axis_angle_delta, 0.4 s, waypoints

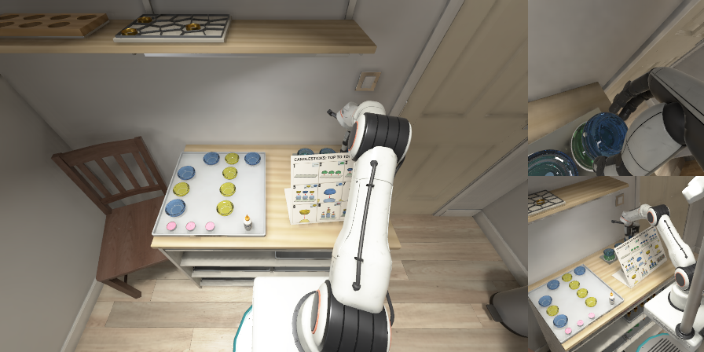R 797 -284 92, 0 -1 -100, 51 -86 1, 75, tips 22 15 177, 34 112 178, 9 112 178, -14 61 80, -31 59 72. Base. Head 0 50. Camera 19 155 828, 64 0 -77, 0 -100 0

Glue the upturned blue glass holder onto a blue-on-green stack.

position: 0.0 0.0 0.0; rotation: -0.06 -0.09 -0.99 0.6; gripper: 7.5; thumb: 0.1 -0.1 0.0; index: 0.0 0.1 0.0; middle: 0.0 0.1 0.0; ring: 0.0 0.0 0.0; little: 0.1 0.0 0.0
base: 0.0 0.0 0.0
head: -0.3 0.0
